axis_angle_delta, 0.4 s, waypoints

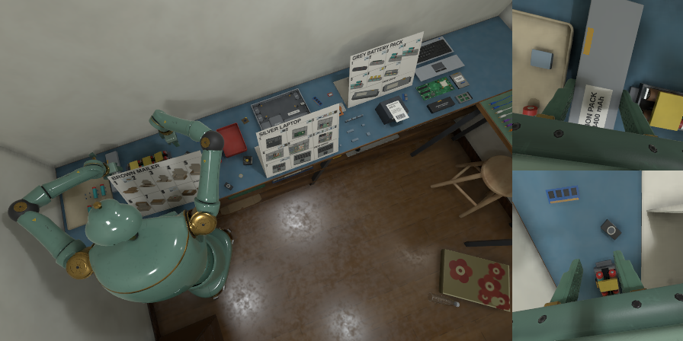R 559 -201 145, -1 -1 -100, -100 -1 1, 44. L 563 178 31, 28 1 -96, 0 -100 -1, 59. Base. Camera -104 -420 1354, 29 -8 -95, -35 -94 -2

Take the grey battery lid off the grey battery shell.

right position: 0.0 0.0 0.0
left position: -0.1 -0.1 -1.3; rotation: 0.09 -0.24 0.97 0.2; gripper: 4.9
base: 0.0 0.0 0.0
